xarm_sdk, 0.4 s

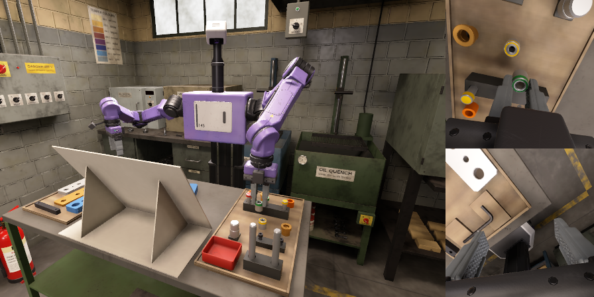R 331 -431 102, -1 0 -100, -52 -85 1, 94. L 541 317 76, 0 0 -100, -2 -100 0, 23. Base. Camera 1188 419 453, -90 -31 -30, -33 95 -1
right.set_servo_cartesian([331.1, -431.4, 101.9, 179.7, 0.2, -31.5])
right.set_gripper_position(850)
left.set_servo_cartesian([540.9, 316.7, 75.8, -179.9, -0.2, -0.9])
left.set_gripper_position(207)
base.move(0.0, 0.0, 0.0)

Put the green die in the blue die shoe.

right.set_servo_cartesian([331.3, -432.2, 101.6, 179.7, 0.3, -31.5])
left.set_servo_cartesian([569.0, 224.9, 139.8, -179.8, 0.0, -15.7])
left.set_gripper_position(1)
base.move(0.1, 0.0, 0.0)
